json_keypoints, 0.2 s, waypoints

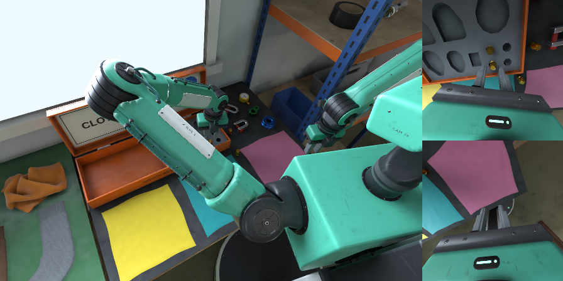R 300 -67 167, 0 0 -100, -1 -100 0, 27. L 472 267 89, 0 0 -100, 0 -100 0, 28. Base. Camera -92 422 842, 58 -16 -80, -19 -98 6
{"right": {"points": [300.6, -67.2, 287.4, 300.3, -43.3, 167.5, 300.0, -90.4, 167.3]}, "left": {"points": [472.2, 267.1, 208.6, 472.3, 243.2, 88.6, 472.5, 291.3, 88.7]}, "base": [0.0, 0.0, 0.000]}

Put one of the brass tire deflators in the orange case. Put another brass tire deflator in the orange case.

{"right": {"points": [300.5, -67.2, 287.4, 300.2, -43.3, 167.5, 300.0, -90.4, 167.4]}, "left": {"points": [465.1, 262.3, 240.6, 465.1, 234.7, 120.7, 465.3, 289.8, 120.6]}}
